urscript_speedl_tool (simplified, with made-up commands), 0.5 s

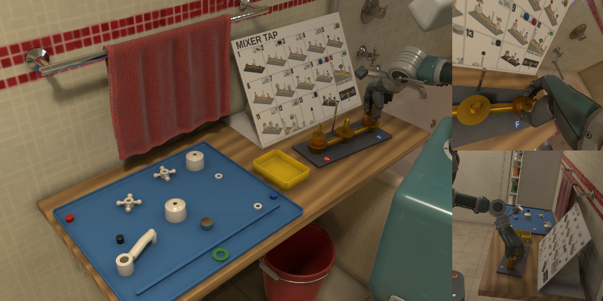R 418 632 1088, 0 100 0, -2 0 100, 28, tips 15 24 124, 23 67 126, 7 67 125, -10 42 56, -22 41 51. Base. Camera 698, 0 57 82, 100 -1 0

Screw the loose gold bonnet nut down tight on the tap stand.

speedl(in_tool([-0.001, 0.001, 0.001, 0.00, 0.00, 0.70]), a=5)
rq_move(218)
set_thumb([0.000, 0.000, 0.000])
set_index([0.000, 0.000, 0.000])
set_middle([0.000, 0.000, 0.000])
set_ring([0.000, 0.000, 0.000])
set_little([0.000, 0.000, 0.000])
set_base([0.000, 0.000, 0.000])
